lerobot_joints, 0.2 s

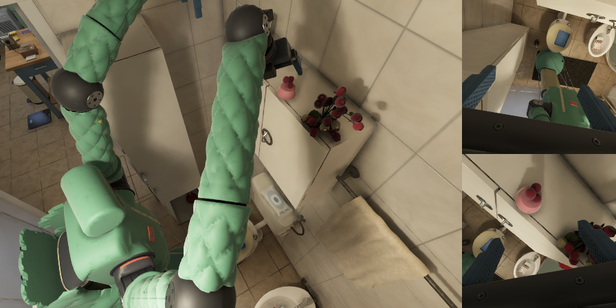R joints 156 21 -112 76 -55 85 -8, 709 -32 1551, 56 10 -83, 72 -55 42, 100. L joints 169 -10 146 60 16 115 155, 617 345 1606, 0 0 -100, 0 -100 0, 110. Torso joints 945. Camera 352 -458 1990, 23 50 -83, 88 -47 -4
{"right_j1.pos": 156.4, "right_j2.pos": 21.1, "right_j3.pos": -112.4, "right_j4.pos": 75.9, "right_j5.pos": -55.2, "right_j6.pos": 84.5, "right_j7.pos": -8.2, "right_grip.pos": 91, "left_j1.pos": 169.0, "left_j2.pos": -10.0, "left_j3.pos": 146.4, "left_j4.pos": 59.9, "left_j5.pos": 16.0, "left_j6.pos": 115.1, "left_j7.pos": 154.8, "left_grip.pos": 100, "t1.pos": 944.9}

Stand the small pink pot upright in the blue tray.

{"right_j1.pos": 156.2, "right_j2.pos": 21.5, "right_j3.pos": -112.9, "right_j4.pos": 79.1, "right_j5.pos": -58.2, "right_j6.pos": 79.6, "right_j7.pos": 11.7, "right_grip.pos": 91, "left_j1.pos": 168.9, "left_j2.pos": -9.9, "left_j3.pos": 146.4, "left_j4.pos": 59.7, "left_j5.pos": 16.0, "left_j6.pos": 115.2, "left_j7.pos": 154.8, "left_grip.pos": 100, "t1.pos": 944.1}
